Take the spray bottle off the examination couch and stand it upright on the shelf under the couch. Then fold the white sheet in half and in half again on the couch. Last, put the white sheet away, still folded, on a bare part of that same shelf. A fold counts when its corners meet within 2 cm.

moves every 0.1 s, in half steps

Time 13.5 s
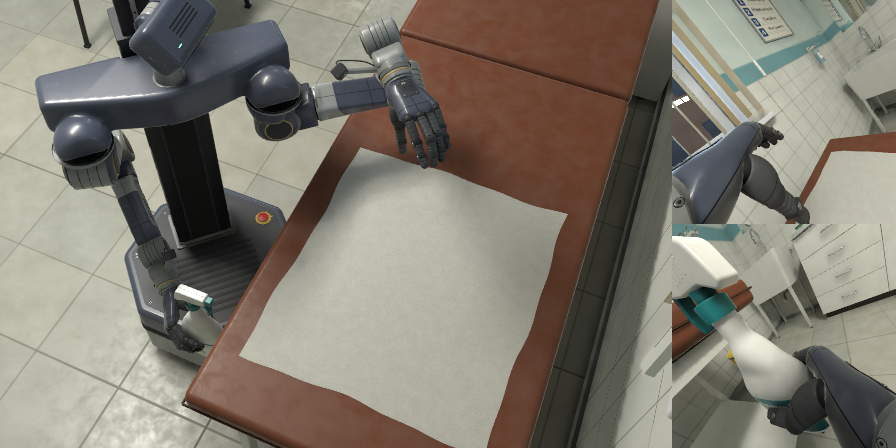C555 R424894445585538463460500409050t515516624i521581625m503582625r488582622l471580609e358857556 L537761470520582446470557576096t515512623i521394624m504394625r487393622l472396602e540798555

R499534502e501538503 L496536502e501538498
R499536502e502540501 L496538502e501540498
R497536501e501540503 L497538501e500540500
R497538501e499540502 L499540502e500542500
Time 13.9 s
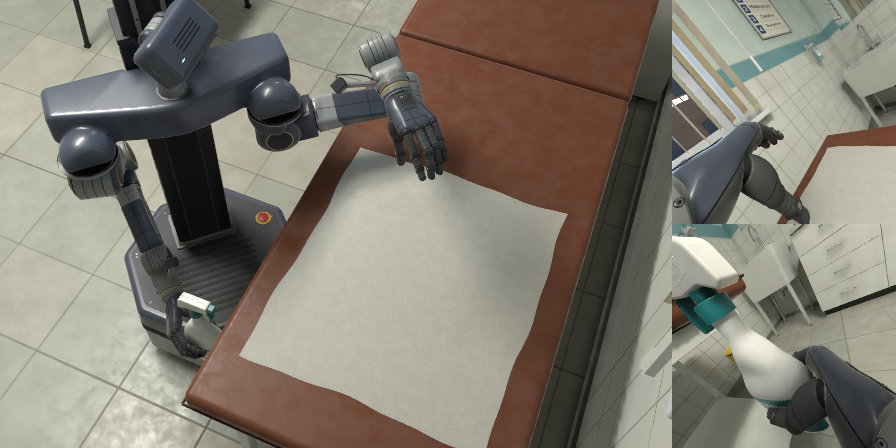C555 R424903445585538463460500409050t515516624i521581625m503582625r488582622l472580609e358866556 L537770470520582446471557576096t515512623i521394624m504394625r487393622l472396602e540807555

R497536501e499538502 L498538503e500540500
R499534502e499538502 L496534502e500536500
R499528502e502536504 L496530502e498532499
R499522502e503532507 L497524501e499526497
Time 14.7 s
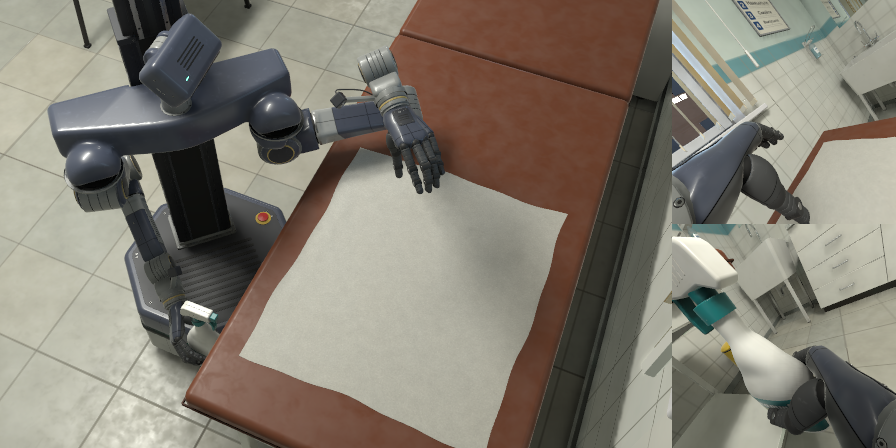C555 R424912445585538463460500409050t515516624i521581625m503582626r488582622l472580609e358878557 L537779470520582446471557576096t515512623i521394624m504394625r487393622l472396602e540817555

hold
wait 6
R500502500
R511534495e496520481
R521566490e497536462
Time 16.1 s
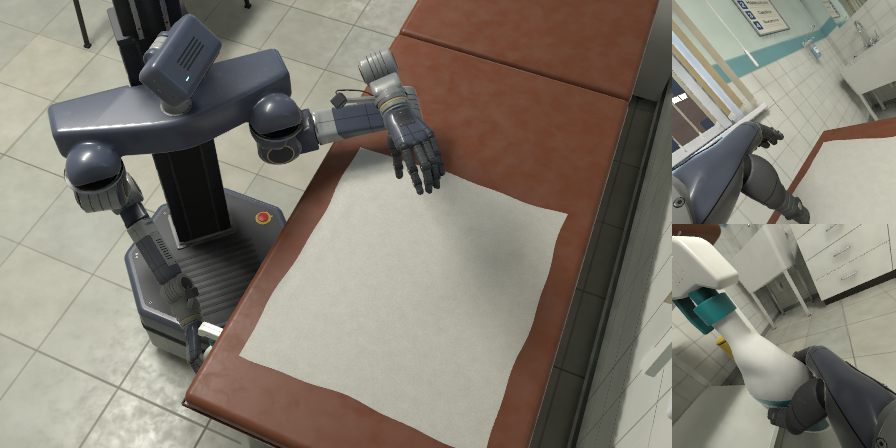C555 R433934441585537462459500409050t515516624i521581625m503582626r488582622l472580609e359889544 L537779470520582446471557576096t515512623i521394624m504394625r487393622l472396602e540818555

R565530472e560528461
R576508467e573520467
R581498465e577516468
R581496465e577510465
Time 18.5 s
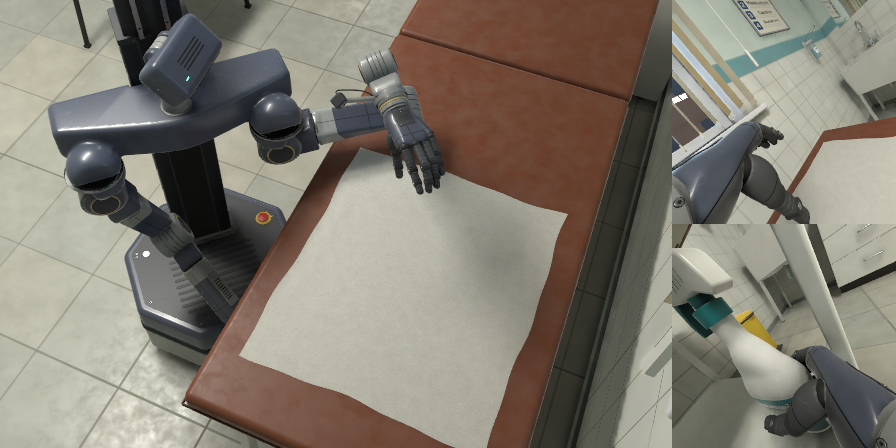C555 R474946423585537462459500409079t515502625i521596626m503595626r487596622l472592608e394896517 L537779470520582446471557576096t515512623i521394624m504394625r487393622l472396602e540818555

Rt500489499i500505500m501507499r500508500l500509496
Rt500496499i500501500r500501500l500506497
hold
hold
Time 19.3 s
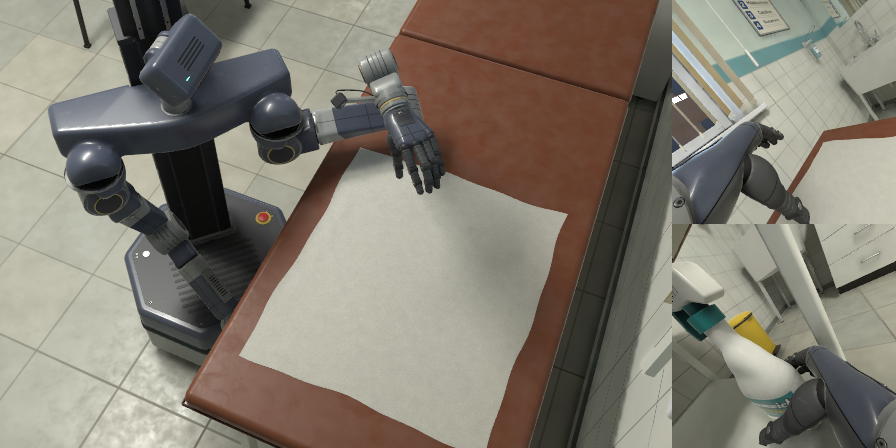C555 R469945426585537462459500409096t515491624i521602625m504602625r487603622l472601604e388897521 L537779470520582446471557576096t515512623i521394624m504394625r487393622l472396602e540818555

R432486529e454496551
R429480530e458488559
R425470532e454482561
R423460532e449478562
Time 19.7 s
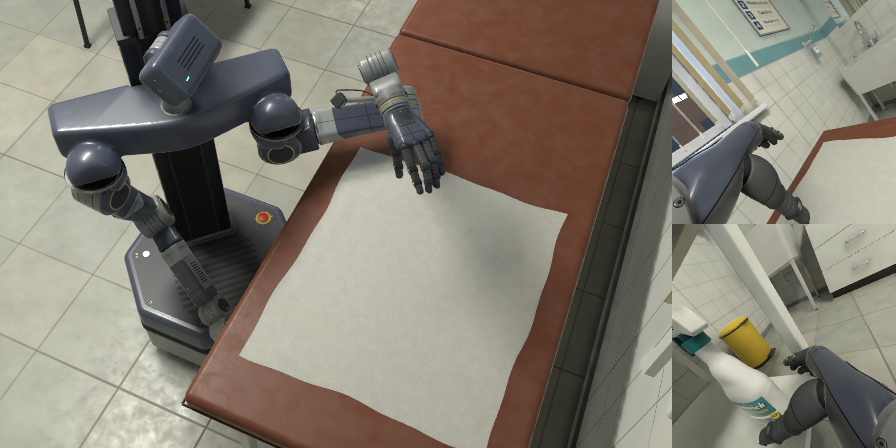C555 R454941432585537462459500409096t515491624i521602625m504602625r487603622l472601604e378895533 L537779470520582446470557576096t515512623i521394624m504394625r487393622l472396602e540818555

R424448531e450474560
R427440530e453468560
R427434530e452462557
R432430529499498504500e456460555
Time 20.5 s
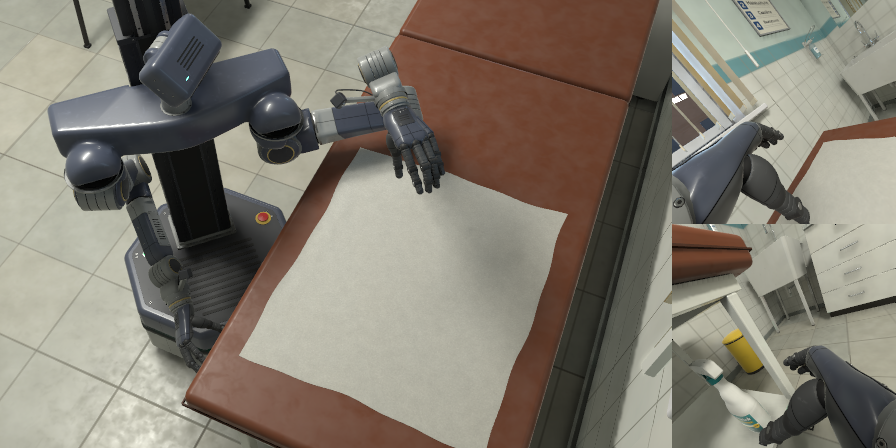C555 R428912444581548466466491406096t515491624i521602625m504602625r487603622l472601604e365879556 L537779470520582446471558576096t515512623i521394624m504394625r487393622l472396602e540818555

R497450505495486525500e513490509
R499474502497492515500e508498503
R500490500
hold
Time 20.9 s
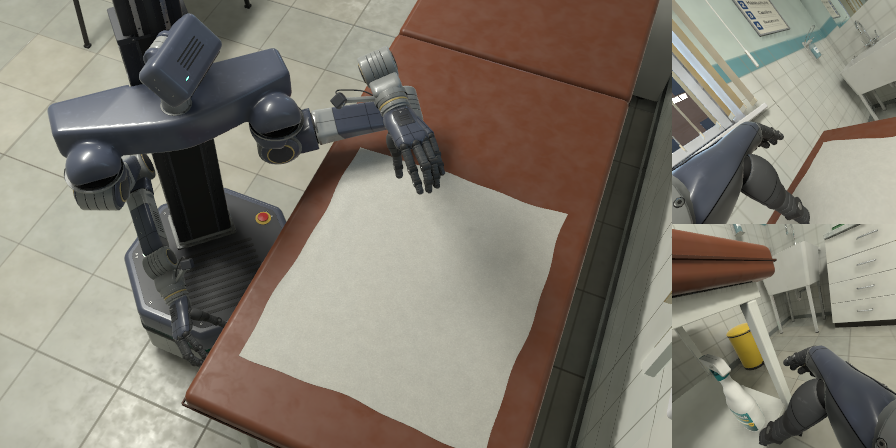C555 R428906445577557470474486405096t515491624i521602625m504602625r487603622l472601604e367878557 L537779470520582446471557576096t515512623i521394624m504394625r487393622l472396602e540818555

hold
hold
hold
R499494502 L497492501
R499488502e500486500 L497486501e500486500
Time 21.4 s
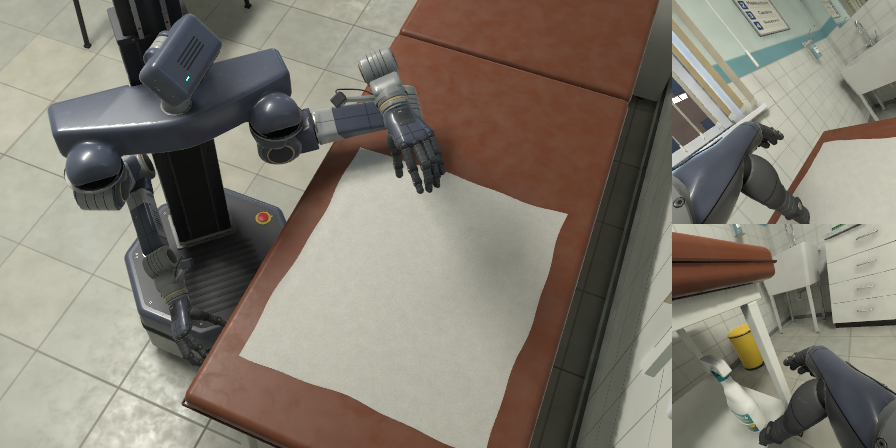C555 R428905445577557470474486405096t515491624i521602625m504602625r487603622l472601604e367878558 L537778470520582446471557576096t515512623i521394624m504394625r487393622l472396602e540817555

R498480499e500478500 L497478501e501480503
R498474499e498472499 L499472502e501474503
R499468502e500466500 L499468502e500468500
R499460502e500460500 L497460501e500462500
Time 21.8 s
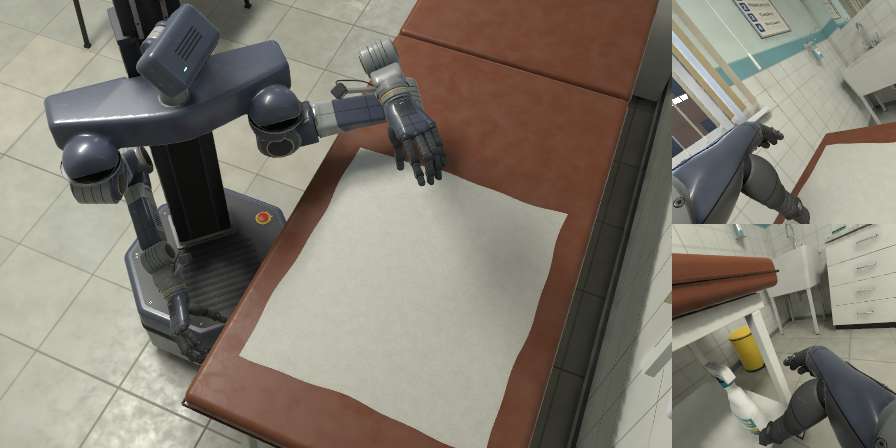C555 R428898445577557470474486405096t515491624i521602625m504602625r487603622l472601604e366872557 L537772470520582446470557576096t515512623i521394624m504394625r487393622l472396602e540811555

R500454500e502458501 L497454501e500456500
R498448499e503456502 L497448501e499450497
R497446501e505456503 L497446501e499448497
R499454502e502458501 L496452502e499454497
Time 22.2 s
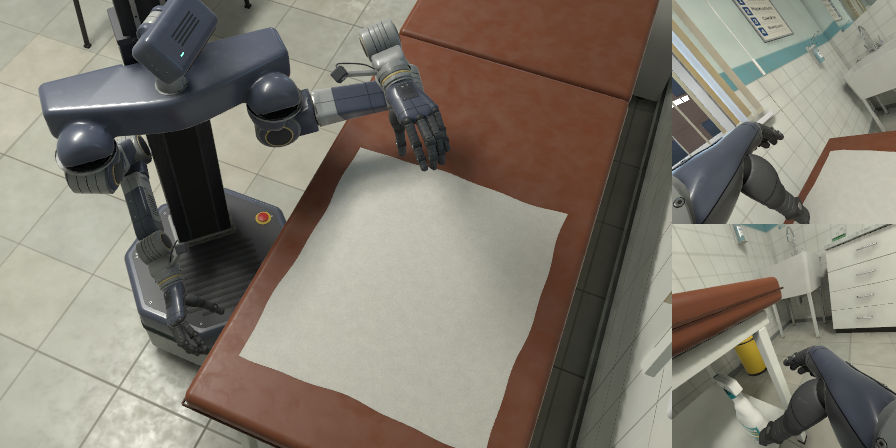C555 R428887445577557470474486405096t515491624i521602625m504602625r487603622l472601604e367862558 L537761470520582446470557576096t515512623i521394624m504394625r487393622l472396602e539800555

R500460500e500460500 L496458502e500460500
R500460500e498460499 L497460501e500462500
R499460502e500460500 L497460501e500460500
R499462502e500460500 L497460501e500462500
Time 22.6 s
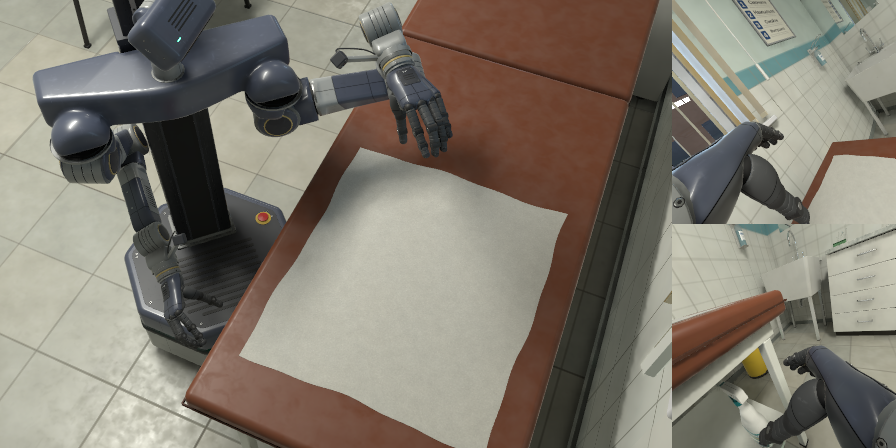C555 R428878445577557470474486405096t515491624i521602625m504602625r487603622l472601604e367853558 L537752470520582446471557576096t515512623i521394624m504394625r487393622l472396602e540792554

R497460501e500460500 L499458502e500460500
R498460499e500460500 L499460502e500460500
R500458500e500458500 L497458501e500458500
R499456502e500456500 L497454501e500456500
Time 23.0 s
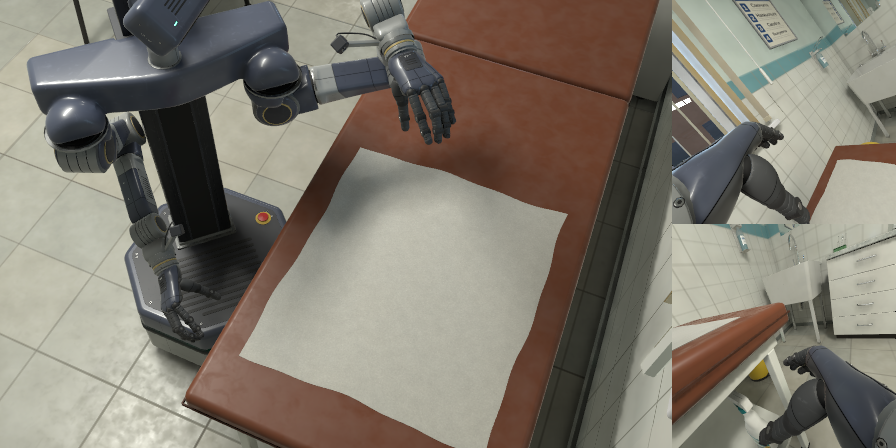C555 R428869445577557470474486405096t515491624i521602625m504602625r487603622l472601604e367844558 L537743470520582446470557576096t515512623i521394624m504394625r487393622l472396602e540783555

R497458501e500458500 L496456502e500458500
R497458501e500460500 L496456502e500458500
R499458502e500460500 L497458501e500460500
R499460502e500460500 L497458501e500460500
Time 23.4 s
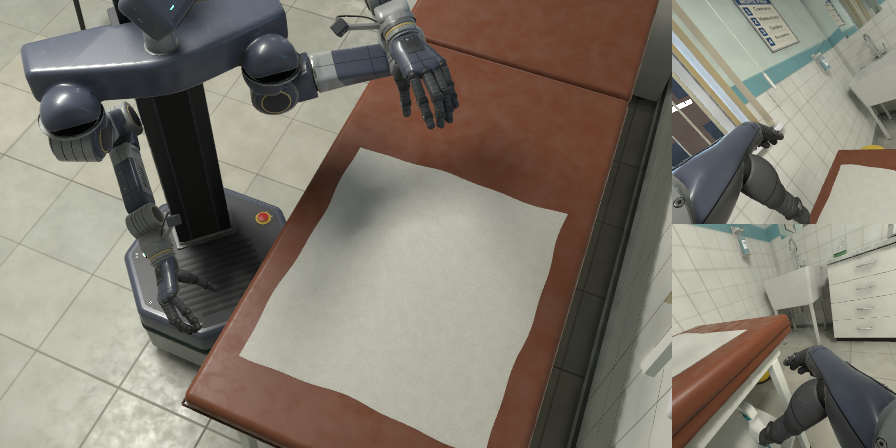C555 R428860445577557470474486405096t515491624i521602625m504602625r487603622l472601604e367835558 L537733470520582446471557576096t515512623i521394624m504394625r487393622l472396602e539773555

R500460500e500460500 L497460501e500462500
R498458499e500458500 L497458501e500458500
R497454501e502456501 L497454501e500456500
R497458501e500458500 L496456502e500458500
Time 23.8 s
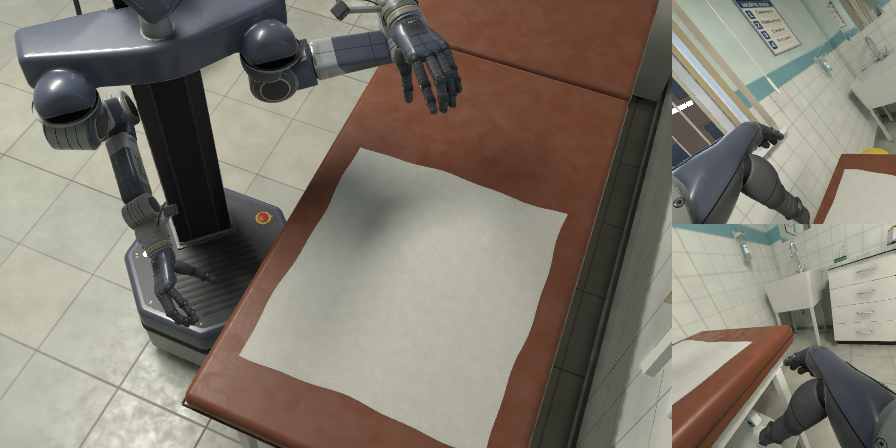C555 R428850445577557470474486405096t515491624i521602625m504602625r487603622l472601604e367825558 L537724470520582446470557576096t515512623i521394624m504394625r487393622l472396602e540764554

R499458502e500458500 L496456502e500460500
R499460502e500460500 L497460501e500460500
R497462501e500462500 L497462501e500464500
R498462499e500462500 L497460501e500462500
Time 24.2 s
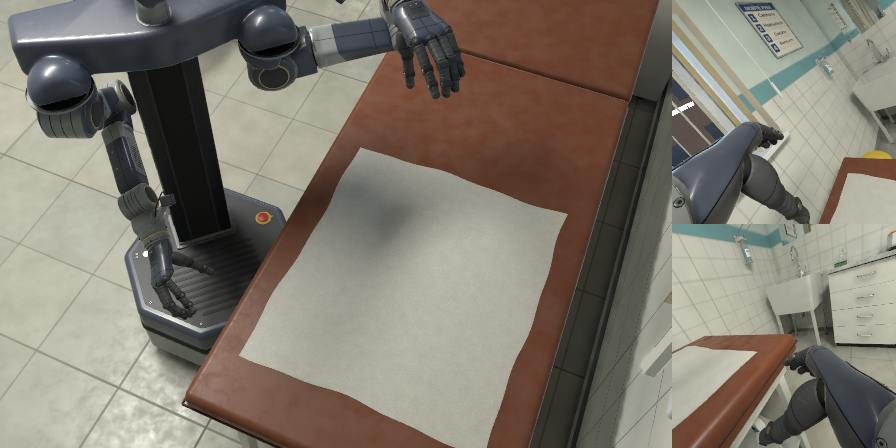C555 R428842445577557470474486405096t515491624i521602625m504602625r487603622l472601604e367817558 L537715470520582446470557576096t515512623i521394624m504394625r487393622l472396602e540755554

R500460500e500460500 L497458501e500460500
R499460502e500458500 L496458502e500460500
R497458501e500458500 L496458502e500460500
R497456501e500458500 L497456501e500458500
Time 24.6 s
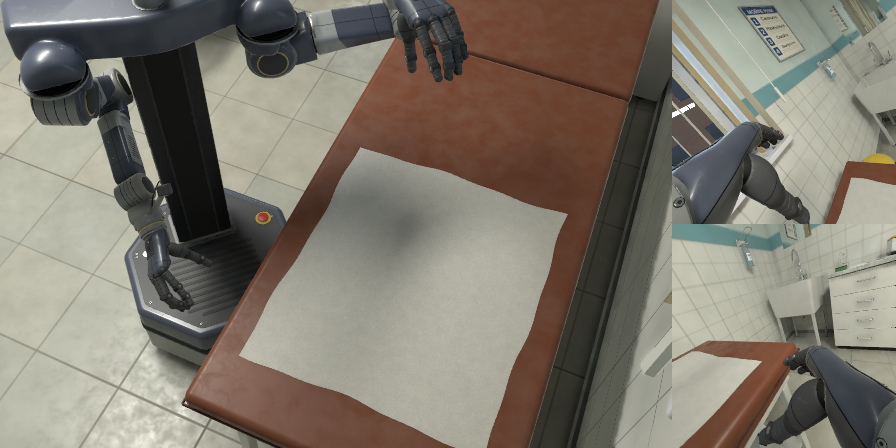C555 R428833445577557470474486405096t515491624i521602625m504602625r487603622l472601604e367807558 L537706470520582446471557576096t515512623i521394624m504394625r487393622l472396602e540746554

R497458501e500458500 L497458501e500458500
R499458502e502458501 L497456501e500458500
R499458502e500460500 L496456502e500458500
R497460501e500460500 L496458502e500460500
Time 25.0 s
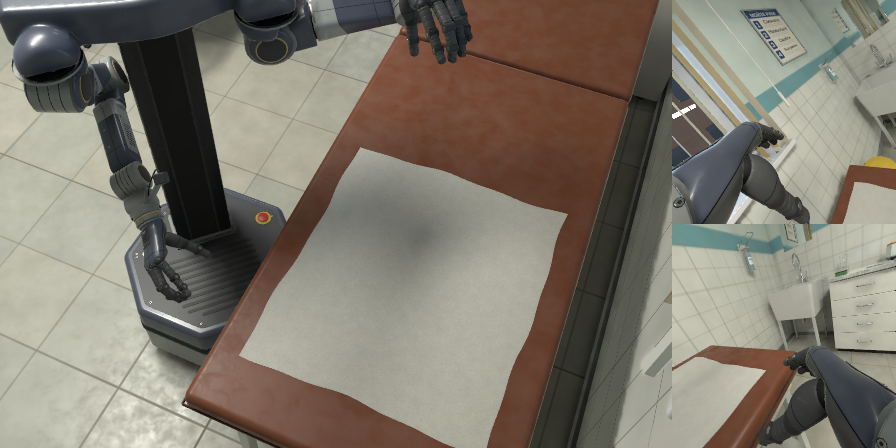C555 R428824445577557470474486405096t515491624i521602625m504602625r487603622l472601604e367798558 L537697470520582446471557576096t515512623i521394624m504394625r487393622l472396602e540737554

R497462501e498460499 L496462502e500462500
R497466501e497460498 L497466501e501466503
R497472501e497464498 L497472501e501472503
R497480501e498476499 L497478501e501480503
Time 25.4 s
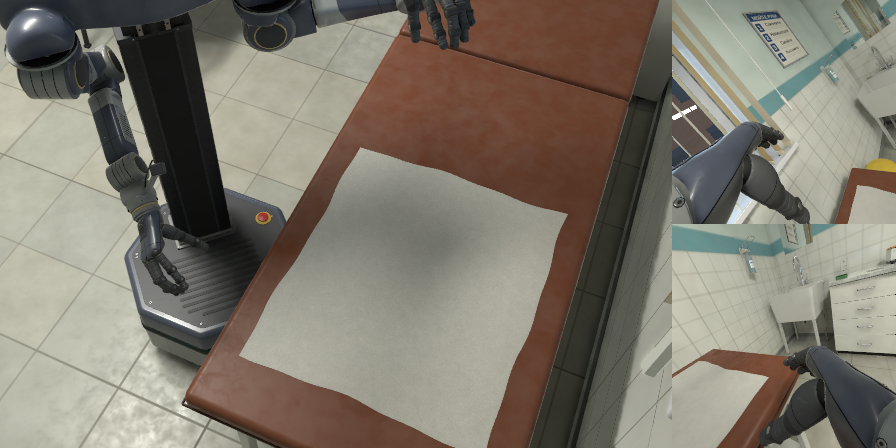C555 R428817445577557470474486405096t515491624i521602625m504602625r487603622l472601604e366790558 L537690470520582446471557576096t515512623i521394624m504394625r487393622l472396602e540729555

R499488502e500486500 L499486502
R499494502
R497496501 L496496502
hold
hold
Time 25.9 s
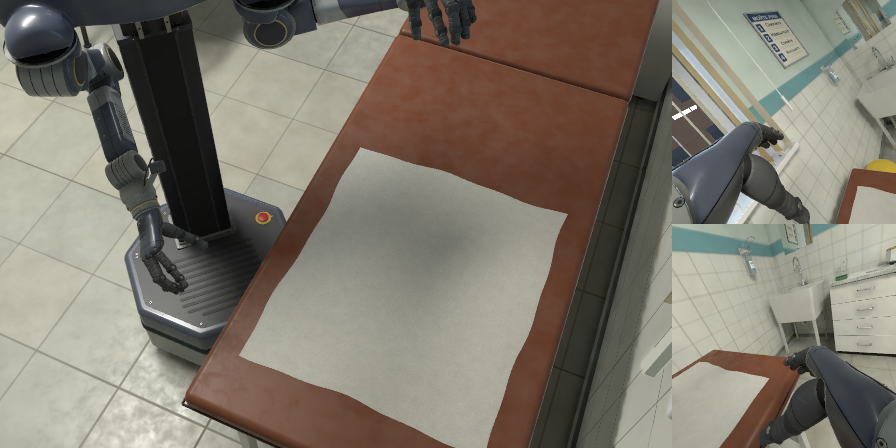C555 R428816445577557470474486405096t515491624i521602625m504602625r487603622l472601604e366788557 L537689470520582446471557576096t515512623i521394624m504394625r487393622l472396602e540728555

hold
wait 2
L496498499497502501500
L494498498496504502500e505514486
L493500500496508502500e506522484
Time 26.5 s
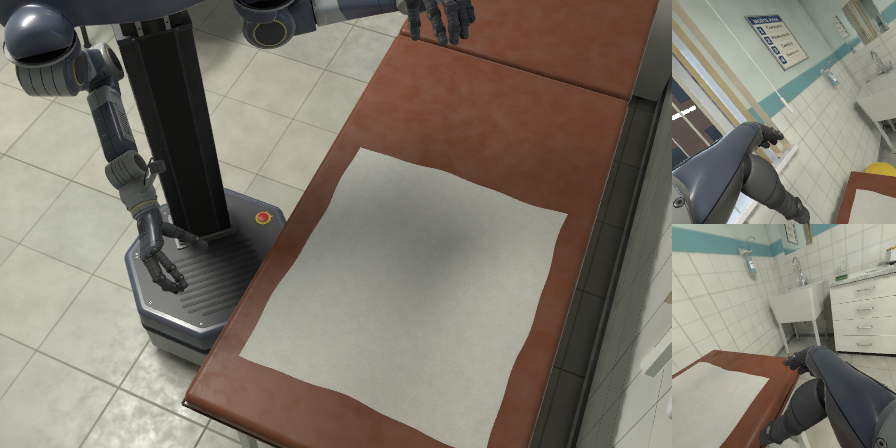C555 R428816445577557470474486405096t515491624i521602625m504602625r487603622l472601604e366788557 L537689470518581444472559576096t515512623i521394624m504394625r487393622l472396602e540729554

L494502498493510503500
L494502498491510503500e505534482
L493502500489512505500e506538473
L491504499488514507500e504544469
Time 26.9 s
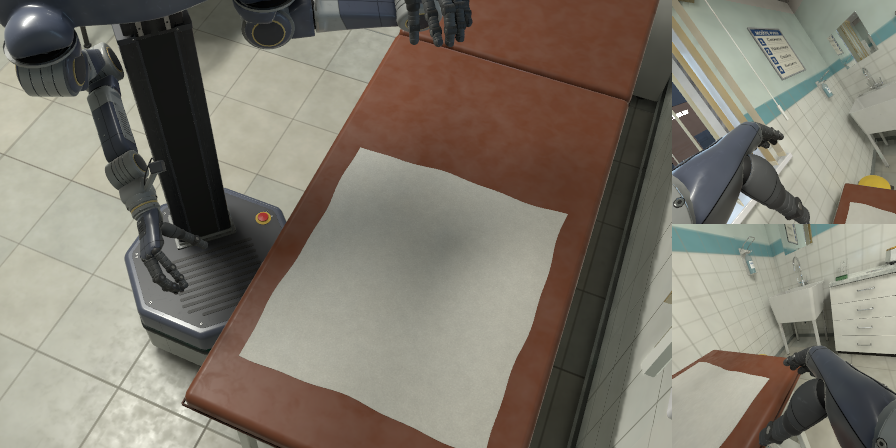C555 R428816445577557470474486405096t515491624i521602625m504602625r487603622l472601604e366788557 L536690469510577437476563574096t515512623i521394624m504394625r487393622l472396602e541736550

L492508497487514508500e502550465
L495510497487514508500e500556461
L498512499484514509500e495558461
L498516499483516510500e491564460
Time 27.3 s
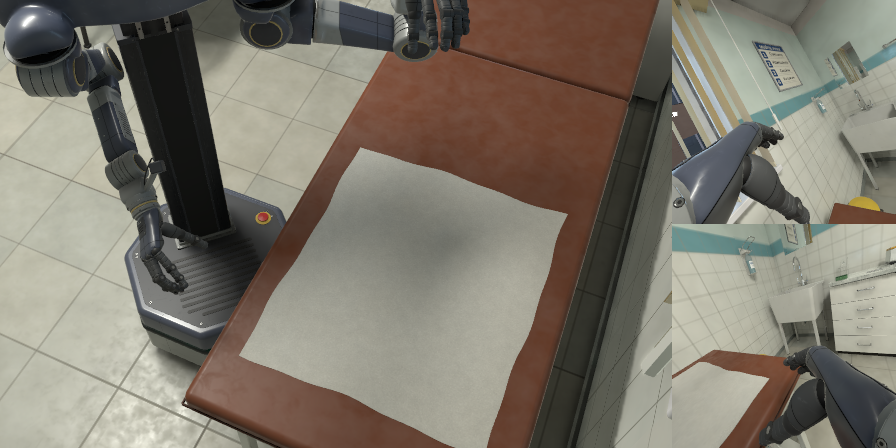C555 R428816445577557470474486405096t515491624i521602625m504602625r487603622l472601604e366788558 L535693468498570428479570569096t515512623i521394624m504394625r487393622l472396602e541748541

L501520498483516510500e486566457
L502526497484514513500e480570455
L504534498483514515500e471574454
L507540497483514515500e464576454
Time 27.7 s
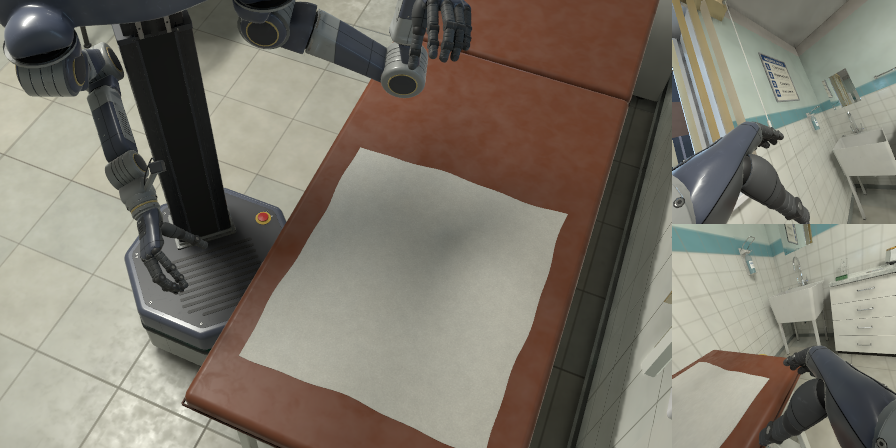C555 R428816445577557470474486405096t515491624i521602625m504602625r487603622l472601604e366788557 L536700467480557420479577560096t515512623i521394624m504394625r487393622l472396602e534768529

L508546496483512518500e456576454
L507556493485510519500e449576458
L507564493485508519500e441576463
L507572493487506520500e433574467
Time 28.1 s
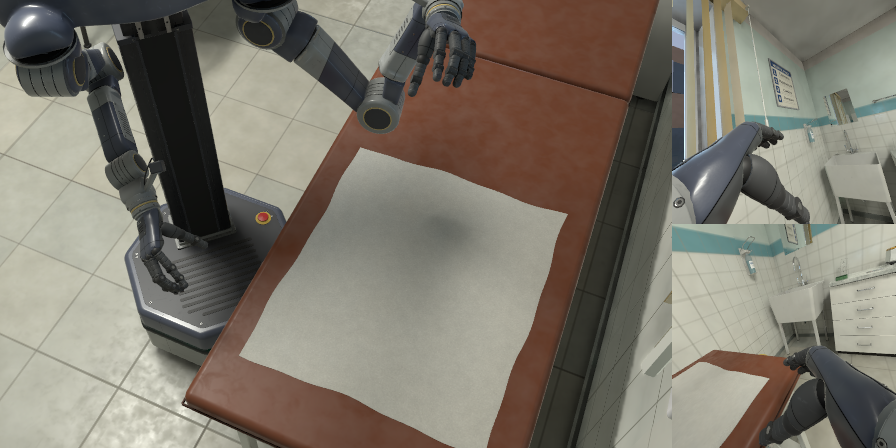C555 R428816445577557470474486405096t515491624i521602625m504602625r487603622l472601604e366788558 L538712465469545416472580553096t515512623i521394624m504394625r487393622l472396602e525781522

L506582492491504520500e426572474
L501592491495502521500e419568481
L497600493497500522500e413564490
L492606497500500522500e409560499
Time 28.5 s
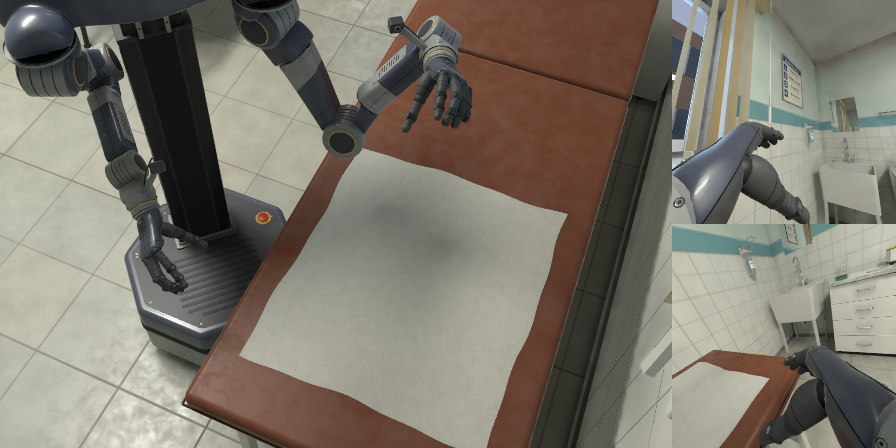C555 R428816445577557470474486405096t515491624i521602625m504602625r487603622l472601604e366788558 L538736463461535415457575550096t515512623i521394624m504394625r487393622l472396602e501800518

L487612501504498519500e408554508
L481618504507496519500e406548518
L474622509512496518500e406540528
L469624518516496516500e409532538
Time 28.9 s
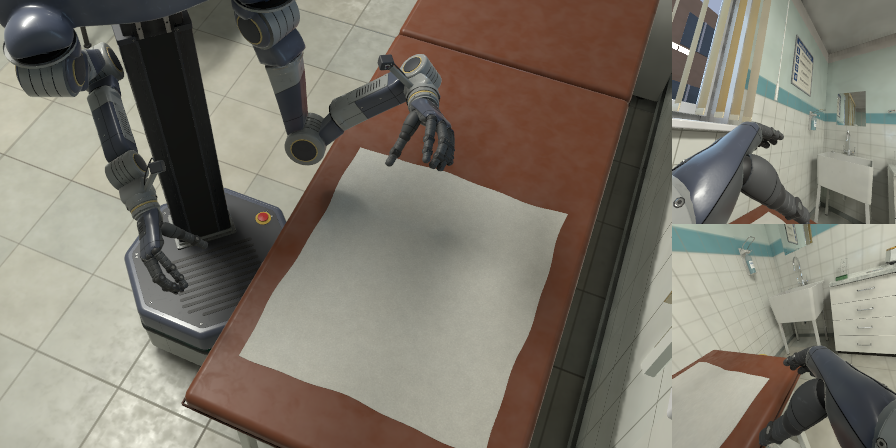C555 R428816445577557470474486405096t515491624i521602625m504602625r487603622l472601604e366788558 L534760465459535416447566553096t515512623i521394624m504394625r487393622l472396602e485808522

L465624527520496513500e414524548
L461620536522496510500e419518556
L460616545526496508500e426510563
L459610554528498505500
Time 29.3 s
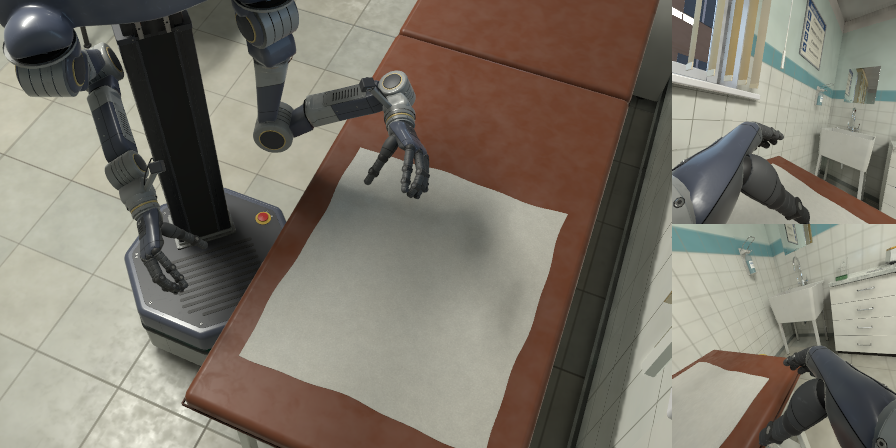C555 R428816445577557470474486405096t515491624i521602625m504602625r487603622l472601604e366788558 L525787473459546422440551562096t515512623i521394624m504394625r487393622l472396602e466812535

L460602562531500501500
L462594571532500500500e450490575
L464584575533502498500e456484584
L468572580535504495500e466480583
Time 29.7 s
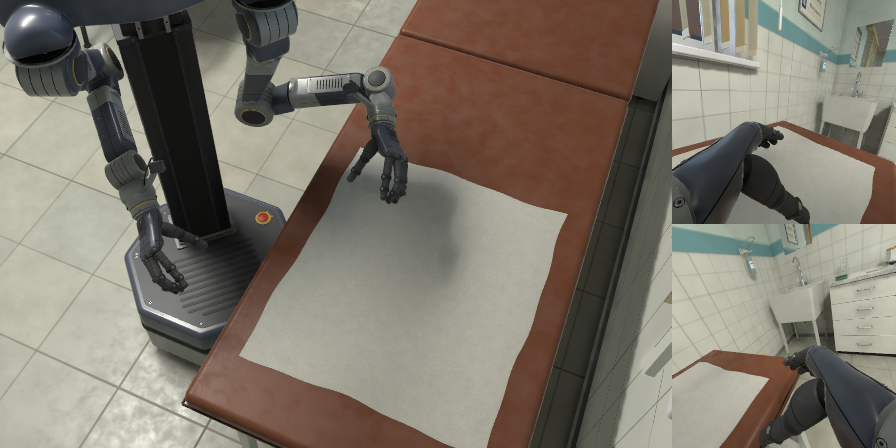C555 R428816445577557470474486405096t515491624i521602625m504602625r487603622l472601604e366788557 L518808490459564435441535573096t515512623i521394624m504394625r487393622l472396602e454810553

L475562587534504492500e474476579
L480550588534506489500e480472576
L486540585534506489500e489468574
L492530584532508488500e495466572
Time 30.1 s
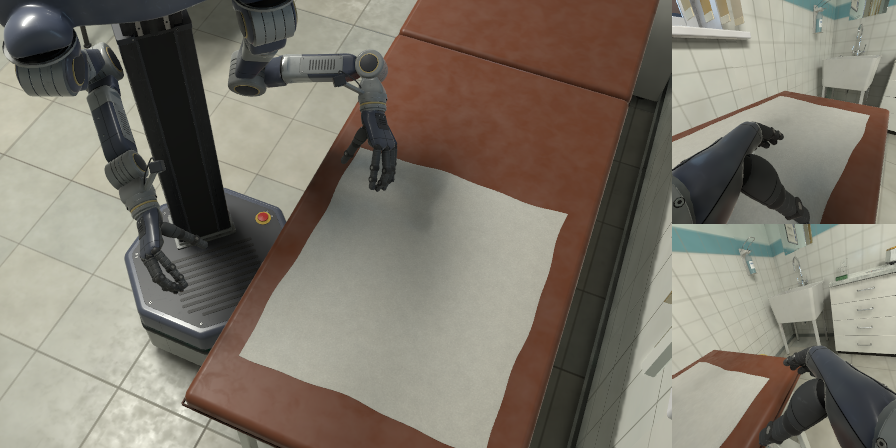C555 R428816445577557470474486405096t515491624i521602625m504602625r487603622l472601604e366788557 L514820510463582456446520582096t515512623i521394624m504394625r487393622l472396602e449804570

L497520583531510487500e500464568
L502512576529510486500e505462564
L505506571529510486500e509464559
L509498566526510486500e510464553
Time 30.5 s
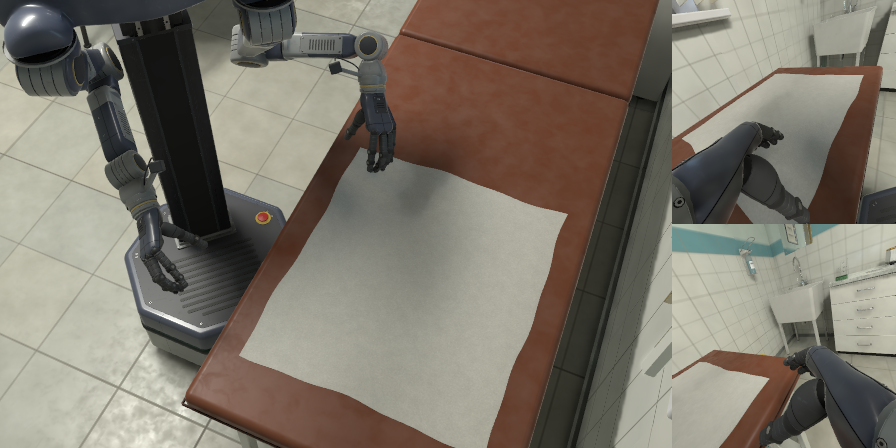C555 R428816445577557470474486405096t515491624i521602625m504602625r487603622l472601604e366788557 L516822528470593478454506589096t515512623i521394624m504394625r487393622l472396602e450796584

L511494558523510487500e512464547
L513492552521510487500e514466541
L515488546519510489500e514470536
L513486538517508490500e513472531
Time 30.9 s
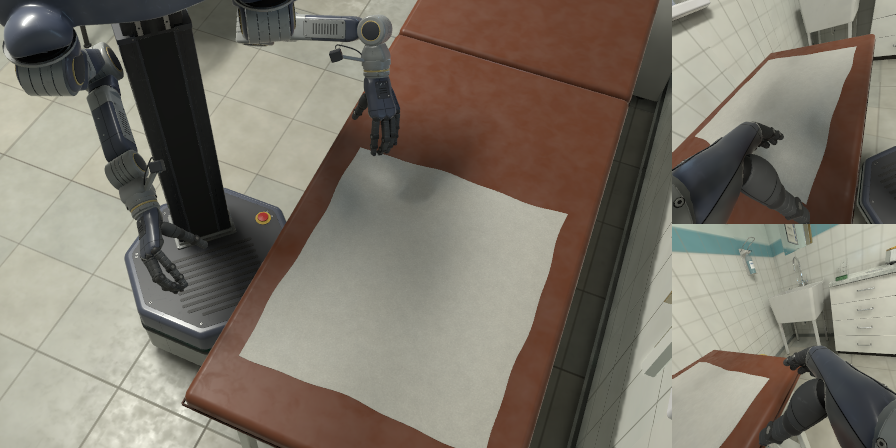C555 R428816445577557470474486405096t515491624i521602625m504602625r487603622l472601604e366788557 L519820540478597495461496592096t515512623i521394624m504394625r487393622l472396602e453788594

L513488531514506490500e510476524
L509490526513506492500e511480519
L508490520510506492500e509484516
L505492513506504494500
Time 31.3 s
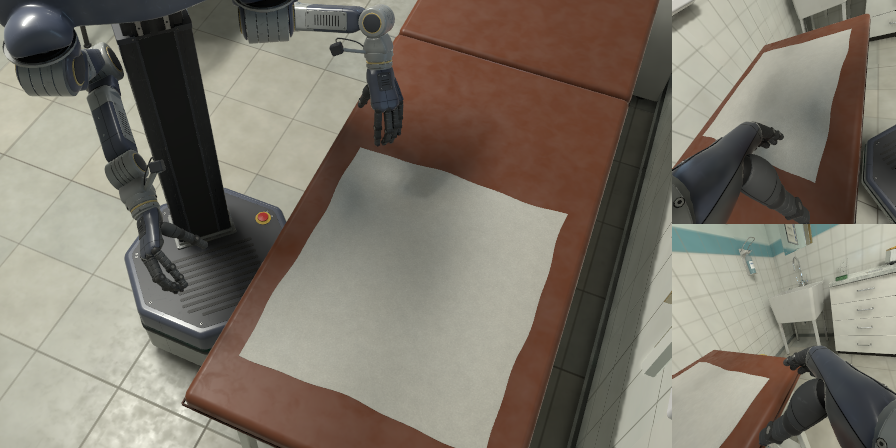C555 R428816445577557470474486405096t515491624i521602625m504602625r487603622l472601604e366788557 L522818545484599504465491593096t515512623i521394624m504394625r487393622l472396602e456783598

L504494508505502496500
hold
hold
hold
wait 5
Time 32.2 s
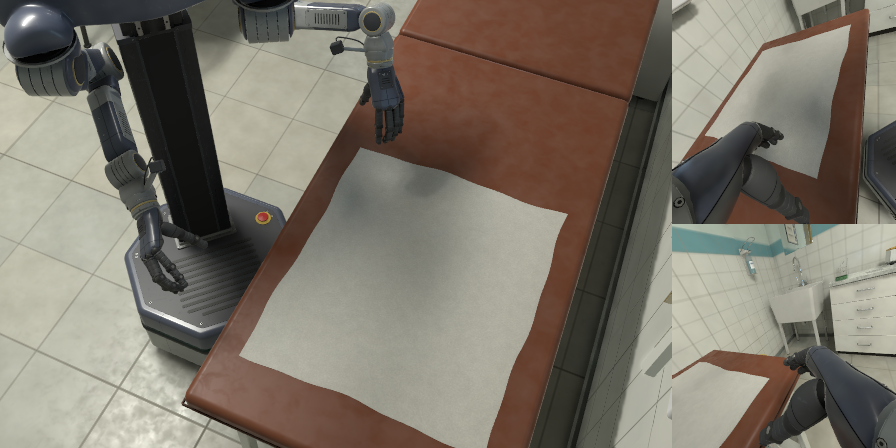C555 R428816445577557470474486405096t515491624i521602625m504602625r487603622l472601604e366788558 L522818546485599505465490593096t515512623i521394624m504394625r487393622l472396602e456783599

Re487504494
Re478508490
Re478508490
R509500494501496506500t500497499i500504499m500504500r500504500l499504498
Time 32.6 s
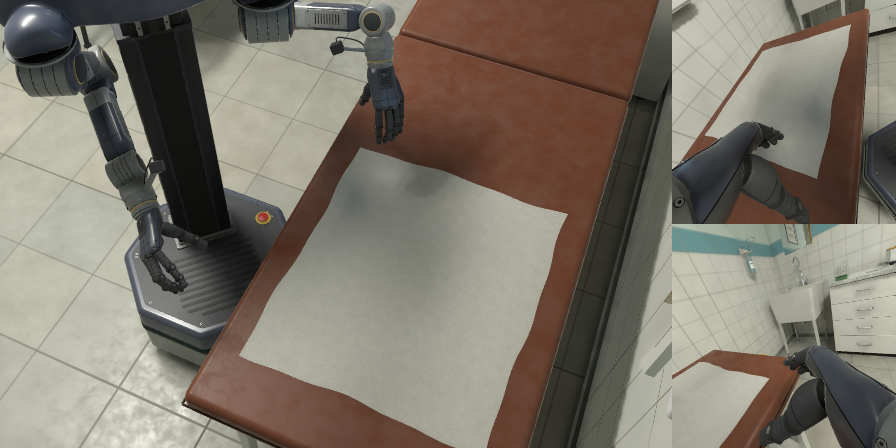C555 R428816445577557470474486405096t515491624i521602625m504602625r487603622l472601604e363789556 L522818546485599505465490593096t515512623i521394624m504394625r487393622l472396602e456783599

R527498482502488516500e502540458
R540498474503482524500e503558432
R543500471505478528500e508562416
R542500470505478528500
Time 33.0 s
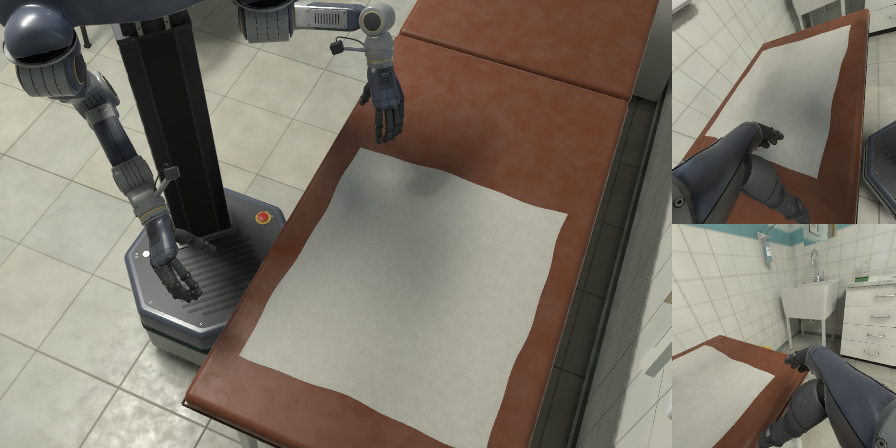C555 R435816441570569481488485402096t515488623i521606624m504606625r487607622l472605602e364800543 L522818546485599505465490593096t515512623i521394624m504394625r487393622l472396602e456783599

R542500473504480527500
R544498474504480527500
R544498474505478528500
R542500473505478528500
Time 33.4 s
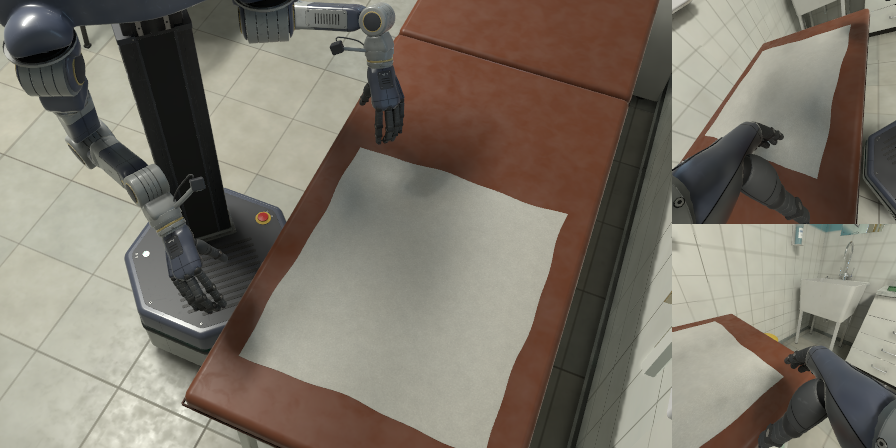C555 R446817434554584496509489401096t515488623i521606624m504606625r487607622l472605602e365812508 L522818546485599505465490593096t515512623i521394624m504394625r487393622l472396602e456783599

R544500474505478528500
R545500473504480527500
R545500473504480527500
R544500474504478527500 L500500500
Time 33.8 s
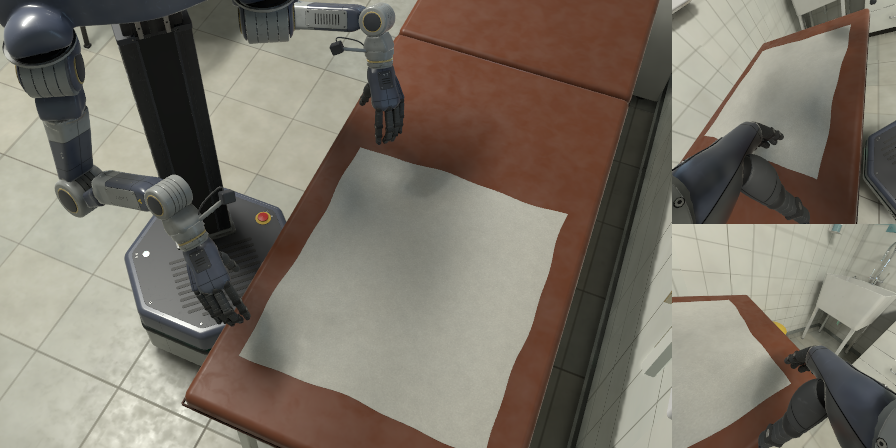C555 R454818429537593505524495403096t515488623i521606624m504606625r487607622l472605602e367810484 L522818546485599505465490593096t515512623i521394624m504394625r487393622l472396602e456783599

R544500474504478527500 L500502500
R544506474505480525500 L499508502
R546518475505480525500 L497518501
R539532478503482524500 L497532501
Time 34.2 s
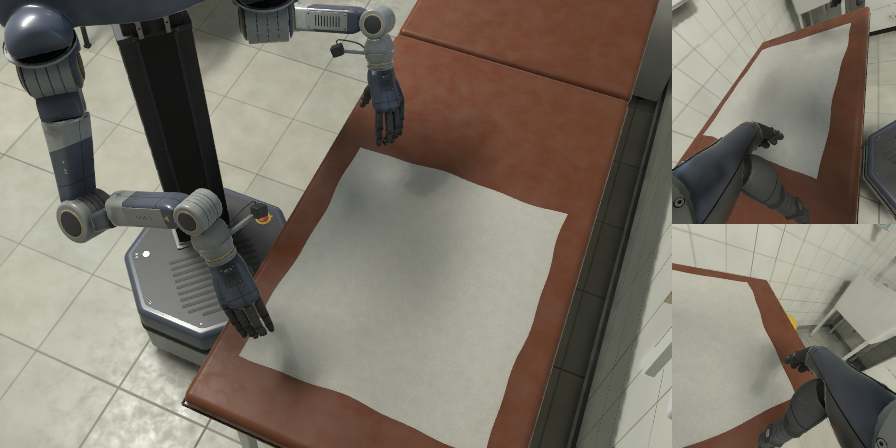C555 R463820424516598513540506408096t515488623i521606624m504606625r487607622l472605602e376801464 L523820546485599506465489593096t515512623i521394624m504394625r487393622l472396602e456783598

R527546485502488516500 L499548502
R514554493502492508500 L499554502
R503554499 L497552501
R497542501 L497540501
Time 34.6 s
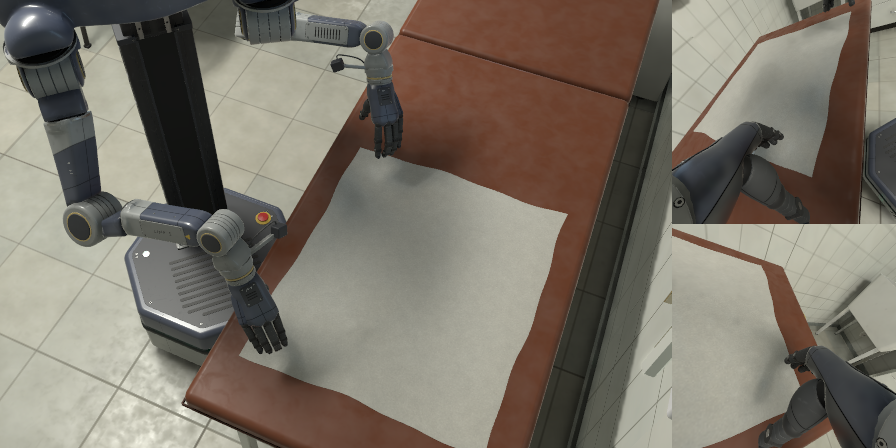C555 R467831422506599515545511412096t515488623i521606624m504606625r487607622l472605602e380799461 L523832546485599505465489593096t515512623i521394624m504394625r487393622l472396602e453786595

R497520501 L497520501
R497504501
hold
hold
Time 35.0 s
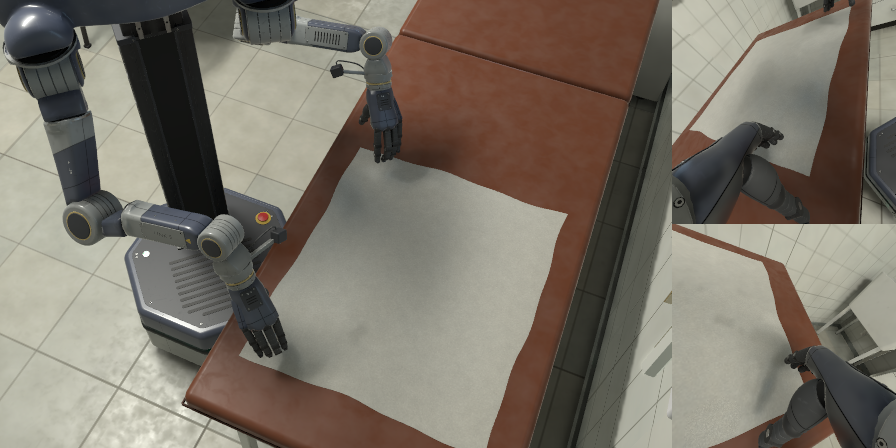C555 R467834421506599515545511411096t515488623i521606624m504606625r487607622l472605602e379800462 L523834546485599506465489593096t515512623i521394624m504394625r487393622l472396602e452787594

hold
hold
L498496503
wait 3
L499500502
hold
hold
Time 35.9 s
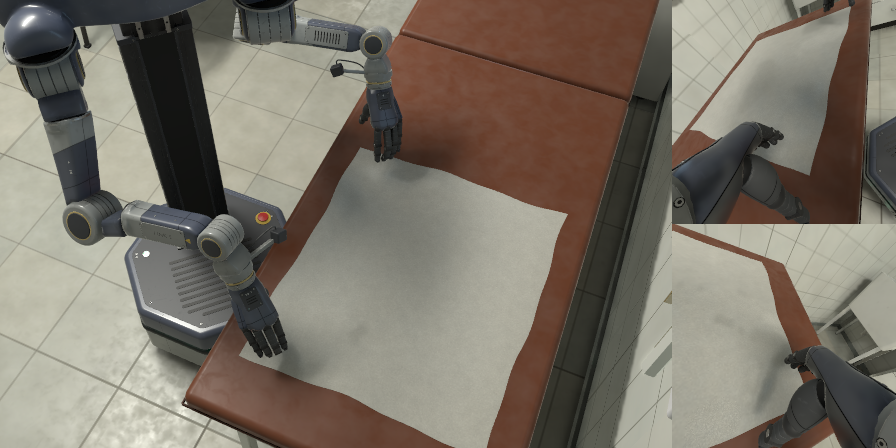C555 R467834421506599515545511411096t515488623i521606624m504606625r487607622l472605602e379800462 L523834546485599506465489593096t515512623i521394624m504394625r487393622l472396602e452787594

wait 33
R497506501 L499504502
R497512501 L497512501
R497514501e494500498 L497516501
R497514501 L497514501
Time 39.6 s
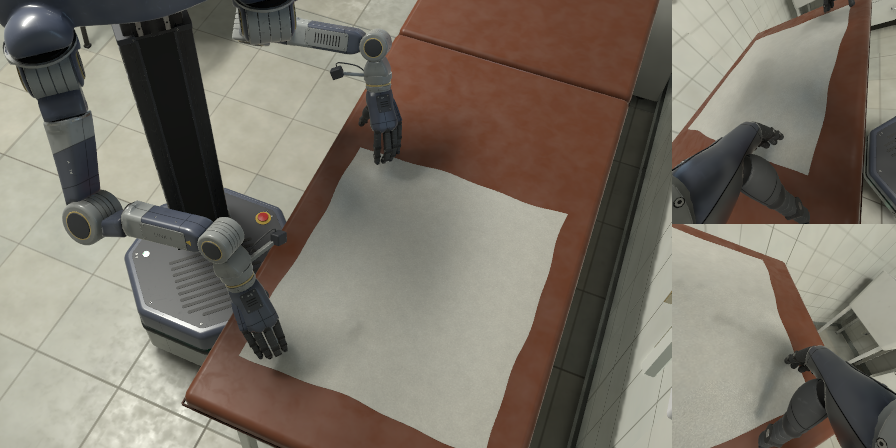C555 R467837421506599515545511411096t515488623i521606624m504606625r487607622l472605602e379800462 L522837546485599506465489593096t515512623i521394624m504394625r487393622l472396602e452787594

R498514499 L497514501
R497514501 L497514501
R497514501 L500514500
R497514501 L500512500
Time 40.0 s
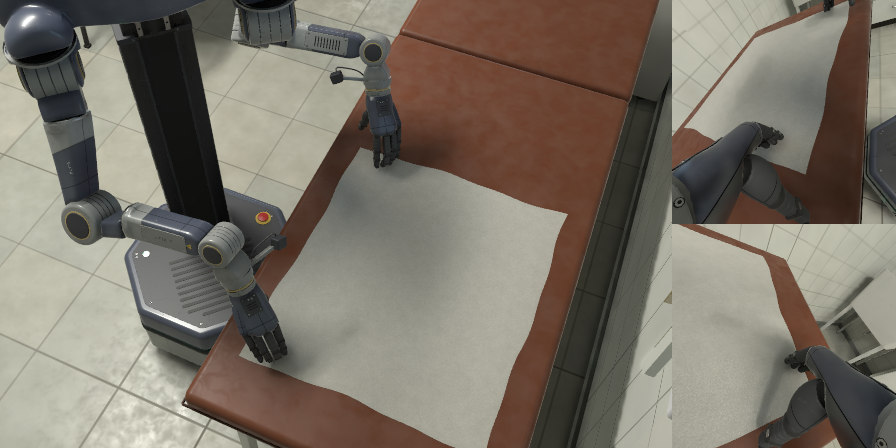C555 R467840421507599515545510411096t515488623i521606624m504606625r487607622l472605602e378800463 L523840546485599505465490593096t515512623i521394624m504394625r487393622l472396602e452788593

L497508501
hold
hold
Rm499501501
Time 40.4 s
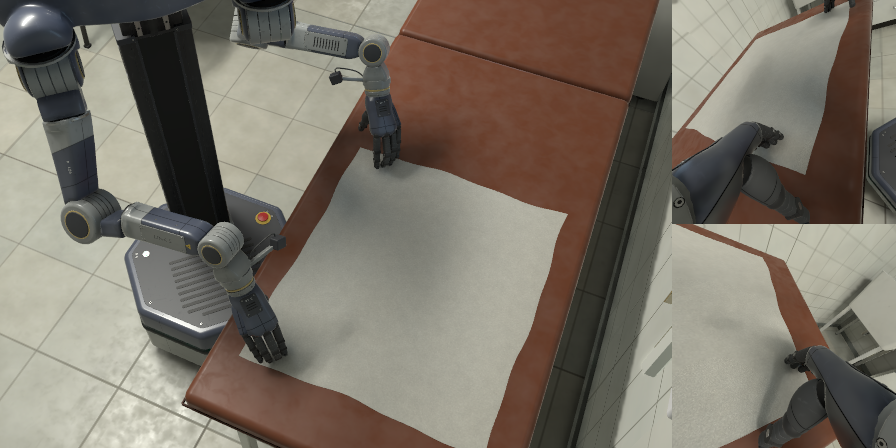C555 R467840421507599514545509411096t515488623i521606624m505606625r487607622l472605602e378800464 L522840546486599504465491593096t515512623i521394624m504394625r487393622l472396602e451788592

hold
Lm499499501
hold
Lm499498501
Rm499502500
hold
Rm498502500
hold
hold
hold
Lm499497501
Rm499502500
hold
hold
Lm500497500
Rm499502500
Lm500497499
hold
Lm499497499
Lm499497500
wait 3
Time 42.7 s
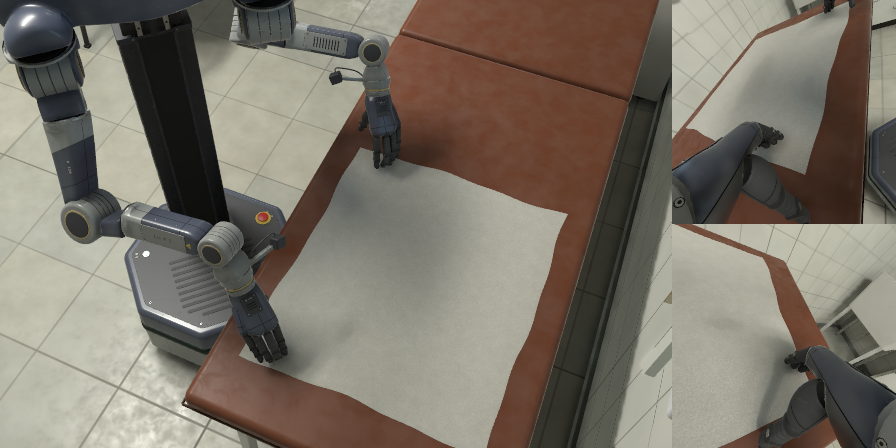C555 R467840421507599514545509411096t515488623i521606624m504606625r487607622l472605602e378801464 L522840546486599504465491593096t515512623i521394624m504394625r487393622l472396602e451789592

Lm499496500e502514487
Le498536460
Le496548442
Le499550434
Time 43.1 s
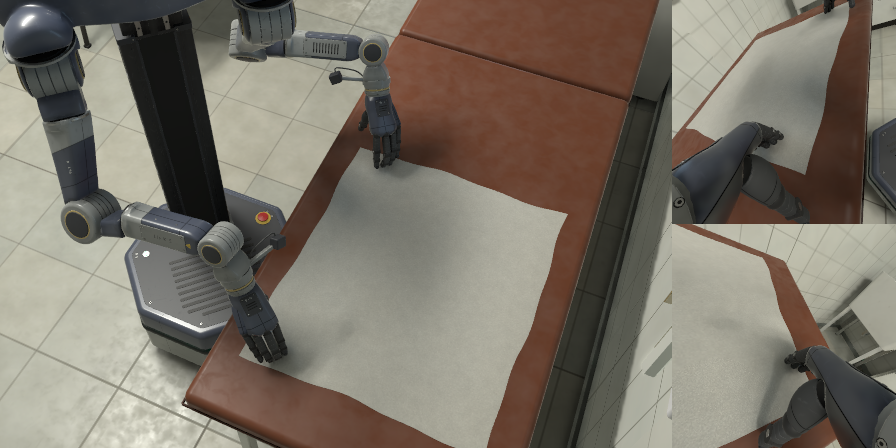C555 R467840421507599514545509411096t515488623i521606624m504606625r487607622l472605602e378801464 L522840546486599504465491593096t515512623i521394624m504394625r487393622l472396602e449795585

Lm499496501e504546430
L500506500e508542431
Le511538430
Lm499496500e515534428
